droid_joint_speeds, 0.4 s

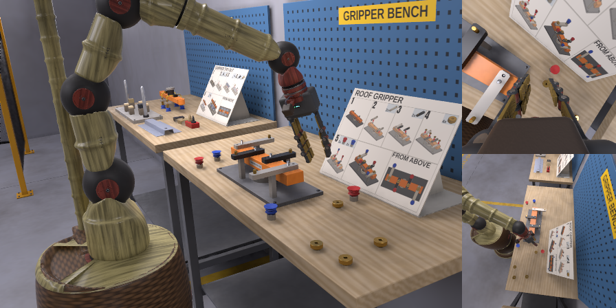R joints 13 -5 23 100 2 44 -53, 581 -122 148, 31 -5 -95, 59 -77 23, 42. Torso joints 80. Base. Camera -117 -1114 521, 39 88 -29, 90 -43 -8

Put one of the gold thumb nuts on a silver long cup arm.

[0.20, 0.66, -0.08, -0.52, -0.02, 0.61, -0.62, 0.69, 0.000, 0.000, 0.000, 0.000]
